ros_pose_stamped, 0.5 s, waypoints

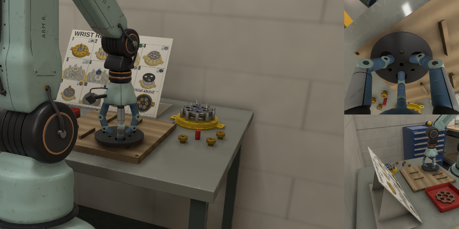R 238 -128 42, 0 0 -100, 98 19 0, 37, tips 0 -26 145, 23 13 145, -23 13 145. Base. Camera -703 -244 409, 95 -3 -31, -1 -100 6
pose: {position: {x: 0.2381, y: -0.1276, z: 0.0420}, orientation: {x: -0.638, y: -0.770, z: 0.001, w: 0.000}}
gripper: {position: 0.0370}
thumb: {thumb_x: 0.0000, thumb_y: -0.0265, thumb_z: 0.1450}
index: {index_x: 0.0230, index_y: 0.0135, index_z: 0.1454}
middle: {middle_x: -0.0232, middle_y: 0.0126, middle_z: 0.1449}
base: {forward: 0.0000, left: 0.0000, turn_left: 0.000}

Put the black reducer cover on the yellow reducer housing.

pose: {position: {x: 0.2759, y: -0.1641, z: 0.0764}, orientation: {x: -0.639, y: -0.769, z: 0.000, w: 0.000}}
gripper: {position: 0.0221}
thumb: {thumb_x: 0.0000, thumb_y: -0.0043, thumb_z: 0.1342}
index: {index_x: -0.0075, index_y: -0.0039, index_z: 0.1261}
middle: {middle_x: 0.0056, middle_y: -0.0027, middle_z: 0.1279}
base: {forward: -0.0005, left: -0.0003, turn_left: 0.000}
